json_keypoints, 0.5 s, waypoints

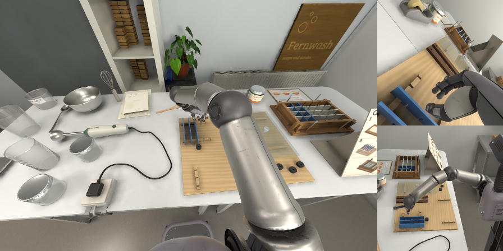R 582 -106 81, -1 -1 -100, -1 -100 1, 18, tips 13 24 105, 20 55 106, 5 55 105, -8 34 55. Base. Head -6 49. Camera 129 -9 564, 66 -6 -75, -10 -100 0
{"arm": {"points": [583.2, -104.6, 201.2, 582.7, -86.7, 81.0, 582.1, -124.5, 81.3], "thumb": [12.9, 24.3, 104.8], "index": [20.3, 54.9, 105.8], "middle": [5.3, 54.5, 105.3], "ring": [-8.2, 33.9, 55.1]}, "base": [0.0, 0.0, 0.000], "head": [-0.098, 0.850]}

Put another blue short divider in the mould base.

{"arm": {"points": [580.9, -98.0, 192.0, 580.2, -81.8, 71.9, 580.0, -116.2, 72.2], "thumb": [12.9, 28.3, 103.8], "index": [19.3, 51.9, 104.8], "middle": [5.3, 53.6, 104.3], "ring": [-8.2, 33.8, 54.8]}, "base": [0.1, 0.1, 0.000]}
